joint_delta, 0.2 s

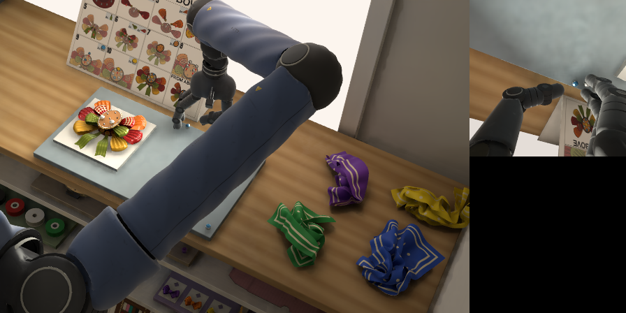R joints 119 24 -125 97 -64 23 52, 814 -124 44, 0 0 -100, -32 95 0, 41, tips 0 16 157, 15 81 178, -15 78 178. Torso joints 555. Camera -436 -730 1416, 63 27 -73, 47 -88 8

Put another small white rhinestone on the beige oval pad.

R504498499498500505500499t500500500i500498501m500500500
